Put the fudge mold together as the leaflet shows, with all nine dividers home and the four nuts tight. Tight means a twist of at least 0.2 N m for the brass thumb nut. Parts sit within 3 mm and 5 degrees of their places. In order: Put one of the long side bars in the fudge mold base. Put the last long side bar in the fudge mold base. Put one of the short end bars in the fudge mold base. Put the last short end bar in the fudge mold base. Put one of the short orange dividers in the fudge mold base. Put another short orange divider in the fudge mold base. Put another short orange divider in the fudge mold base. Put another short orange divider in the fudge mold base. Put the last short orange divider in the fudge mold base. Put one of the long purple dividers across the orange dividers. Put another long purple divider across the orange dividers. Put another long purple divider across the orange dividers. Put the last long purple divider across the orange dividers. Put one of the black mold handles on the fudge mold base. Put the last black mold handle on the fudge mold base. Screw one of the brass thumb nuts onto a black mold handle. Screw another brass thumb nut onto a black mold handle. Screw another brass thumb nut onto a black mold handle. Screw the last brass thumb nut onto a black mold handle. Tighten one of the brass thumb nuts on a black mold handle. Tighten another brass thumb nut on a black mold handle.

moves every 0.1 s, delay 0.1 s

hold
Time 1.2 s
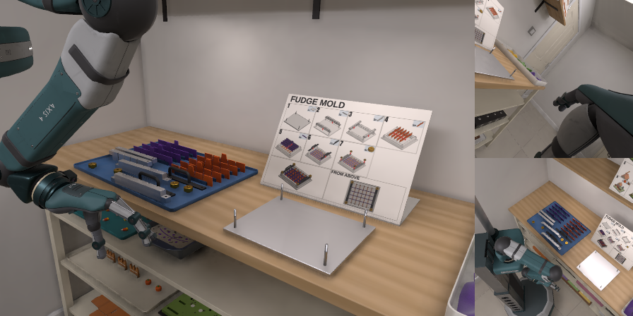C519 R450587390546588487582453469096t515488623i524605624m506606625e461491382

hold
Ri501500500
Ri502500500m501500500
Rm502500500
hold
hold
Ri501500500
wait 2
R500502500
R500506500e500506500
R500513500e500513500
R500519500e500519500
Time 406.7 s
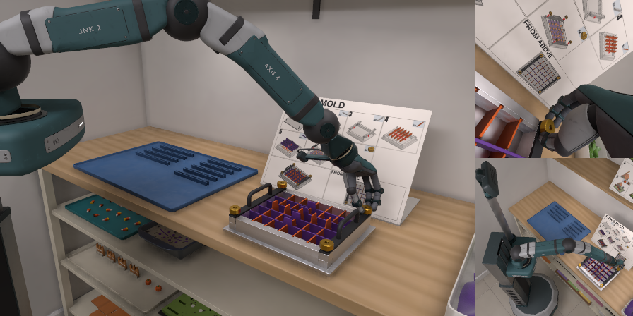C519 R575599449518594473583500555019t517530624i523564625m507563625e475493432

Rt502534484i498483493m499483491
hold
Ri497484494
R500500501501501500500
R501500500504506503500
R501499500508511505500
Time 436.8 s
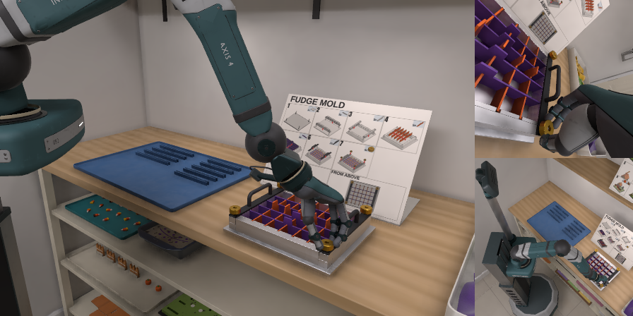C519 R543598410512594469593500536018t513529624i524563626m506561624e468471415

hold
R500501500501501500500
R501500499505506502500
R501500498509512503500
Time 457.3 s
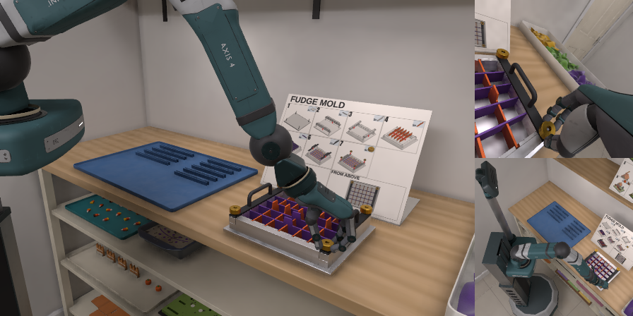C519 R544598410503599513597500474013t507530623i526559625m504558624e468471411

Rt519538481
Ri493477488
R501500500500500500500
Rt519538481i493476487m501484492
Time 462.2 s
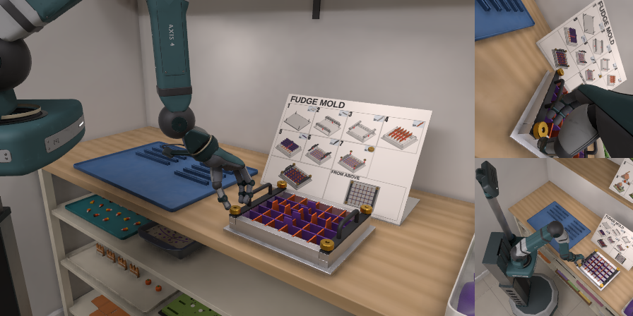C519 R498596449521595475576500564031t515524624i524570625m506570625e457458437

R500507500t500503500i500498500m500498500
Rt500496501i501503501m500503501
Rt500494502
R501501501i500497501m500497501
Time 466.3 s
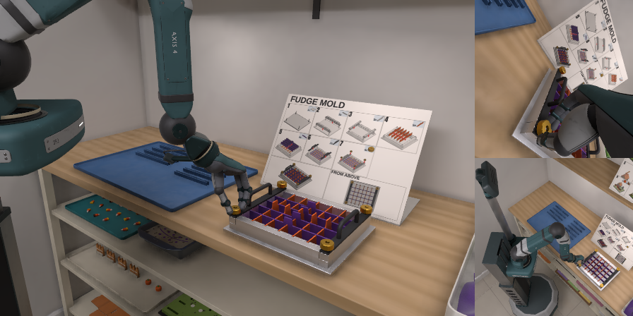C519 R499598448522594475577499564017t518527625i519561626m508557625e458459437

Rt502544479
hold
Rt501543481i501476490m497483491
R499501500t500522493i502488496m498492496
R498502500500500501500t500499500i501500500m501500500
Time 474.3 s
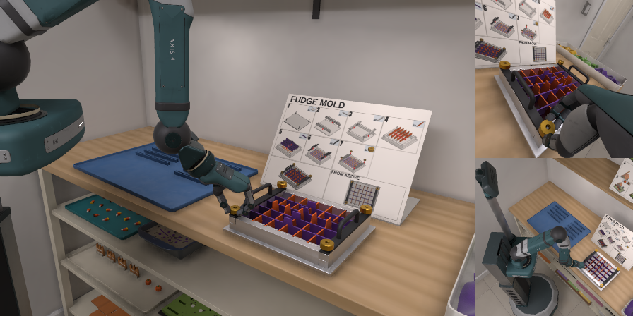C519 R498598447506595532598500480016t511531623i522564625m505559624e461462432

Rt513527489i499486494m500489495
Rt504510498i500495499m500496499
Rt500499500i500501500m500501500
Rt500497500i499503500m500503500
R501500502499498500500
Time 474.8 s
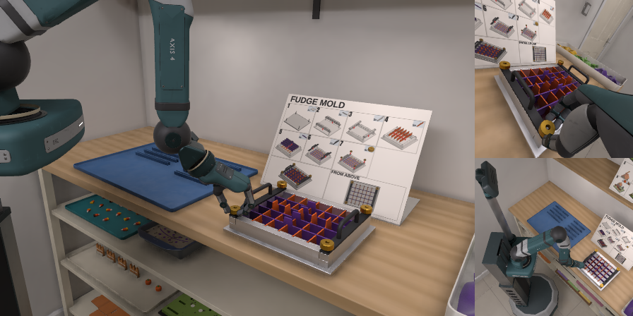C519 R498598447506595532598500480019t509529623i522565625m505561624e461462432

R501500503491488501500i500502500
R501500504482476501500i500499500
R500499505478470500500i500497500
R500499505478469498500t505503500i502501500m501501500
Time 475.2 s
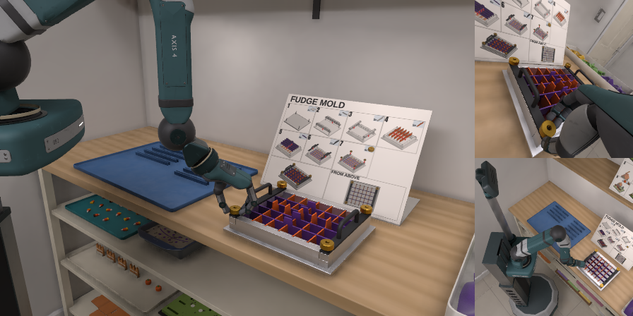C519 R498599448500599515600500502023t510527623i522566625m505563624e459459433

R500499504479469495500t505507500i502500500m501498500
R498500504479468493500t504506500m501499500
R497500504479468490500t502505500
R497501504481471489500t500507499i500498500m500496499
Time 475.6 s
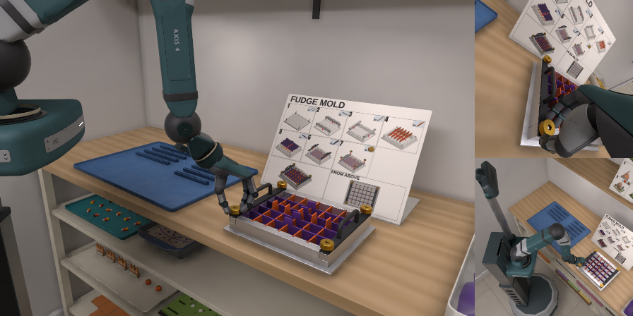C519 R498598448508599485588500547022t515528624i524566625m506563625e458459436

R498500503488482492500t500515495i499494498m500492497
R499500501t501525491i498489497m500488495
Rt501530488i498487496m500486493
Rt502533486i498485495m499484492
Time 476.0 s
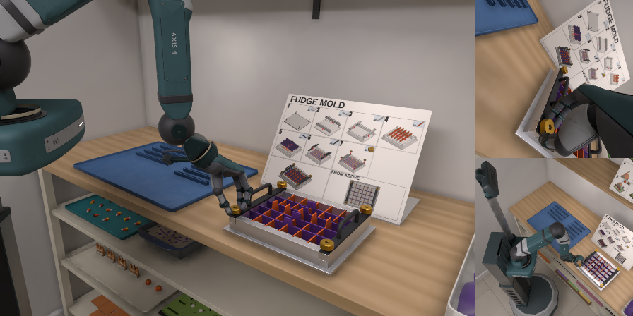C519 R498598448522594475576500565018t516530624i523565625m506562625e458460437

R500500501t502535483i498483494m499482491
hold
Rt502535483
hold
R500500501501501501500
R501500500504506503500
R501500500508512506500
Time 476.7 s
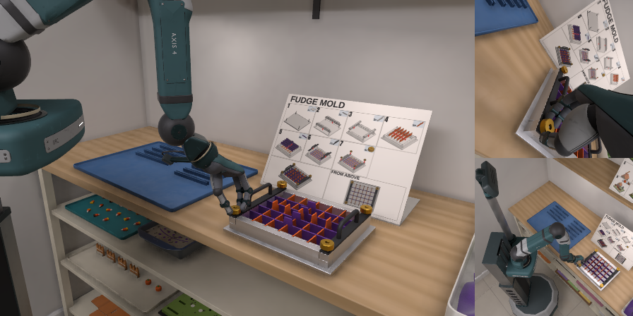C519 R498598448520595475577500564018t516531624i524565624m506562625e458460437

R502500499510515507500
R502500499510516507500
R501500498510516506500
R501501498511517505500i497486495
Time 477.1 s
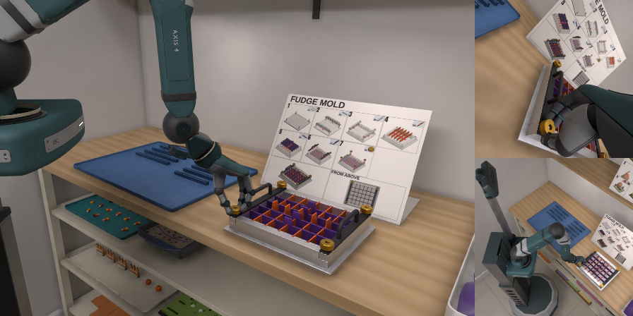C519 R498599448507599485589500546017t512531623i524564624m507562624e458459435

R501501498511517504500
R500500497510516504500
R500501497507512503500
R500501498505508502500t511535484m498480491
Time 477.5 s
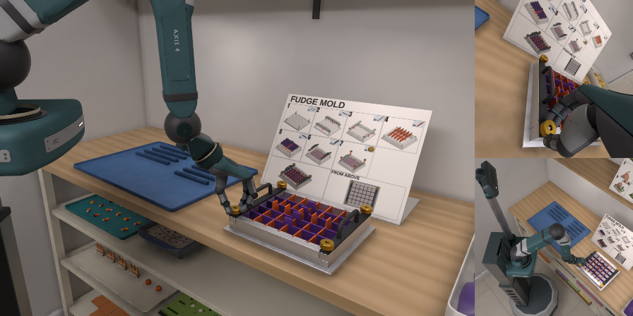C519 R498599448500600499597500525017t508531623i524563624m507563624e459459434

R500501498504506501500
R499501498504506501500t513535484
R499501498504506501500
R499501498504506501500
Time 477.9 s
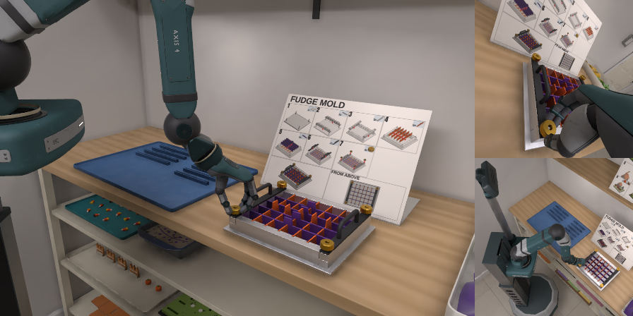C519 R498599448500600505599499517016t508532623i524563624m508563624e459459434

R499501498504506501500t514534483
R499501498504506501500
R500501498504505501500t516534484m497480490
R500500500500499500500
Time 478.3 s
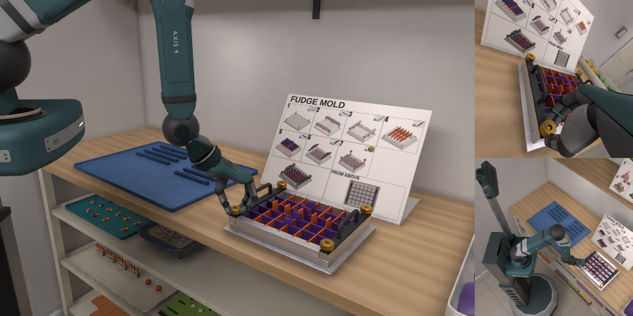C519 R498599448500599510600499509016t507533622i524563624m507563624e459459433

hold
Rt516533484i497483494m504486493
Rm505489495
hold
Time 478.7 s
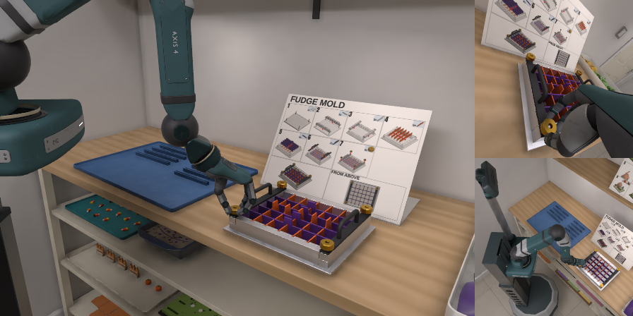C519 R498599447499600509599499511013t509534622i525565625m503559623e459459433

Rt513532484i496479492m501483491
R500500501500500500500
Rt512533484i495477491m498482490
R499499502
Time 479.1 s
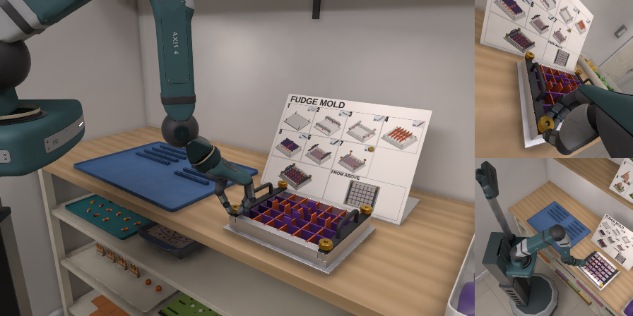C519 R498599447499600509599500511009t516537622i526565625m510558624e459460433

Rt509532484m495481489
Rt506524490i497483494m495485492
R500498503t502508498i500495499m499497499
Rt501499500i501500500m504505501
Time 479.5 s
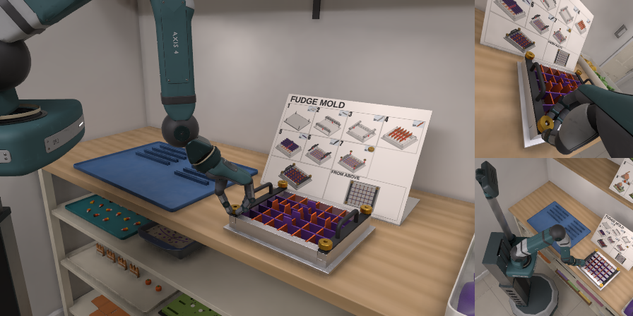C519 R498599447499600509599500511009t515536623i524567625m505553622e459459433

Rt501497500i501502500m505508502
R501499503t500493500i500504500m503511502
Rt500487500i499508499m502520502
Rt500489501i499509499m502523502
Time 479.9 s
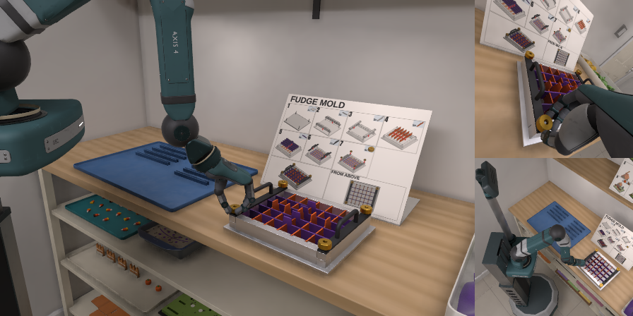C519 R497599447499600509599500511016t515532623i525570626m508556622e459459433

Rt500493501i499506500m500523503
Ri499498500m498505501
R500499500i500494501m497496501
R500497500i500494500
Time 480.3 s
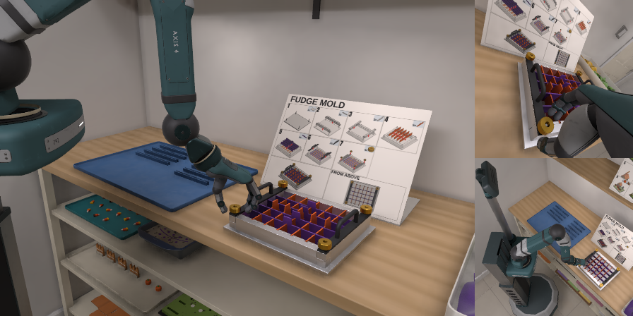C519 R498599448499600509599500511039t515523624i524575625m508577625e459459433

R501493500t500500501m499495500
R501488499
R500481499
R499479499
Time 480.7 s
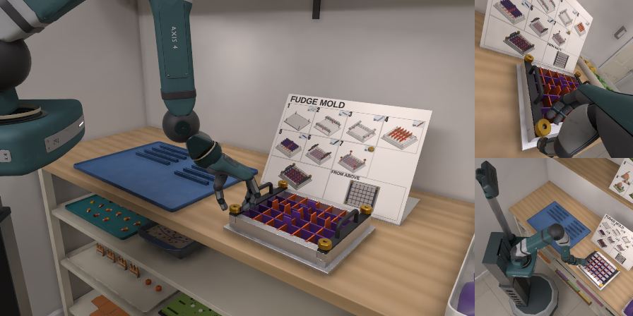C519 R498595448500600509599499511034t515522625i524571625m507571625e456455432

R499485500
hold
hold
hold
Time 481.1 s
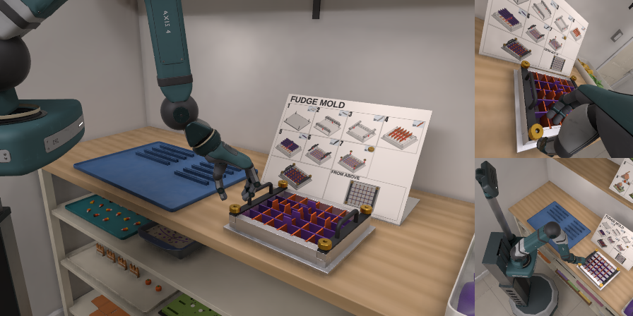C519 R498590448499600509599500511033t515523625i524571625m507571625e453452432

hold
R500502502494491497500
R500504504488482495500i500501500m500501500
R499505505486478494500
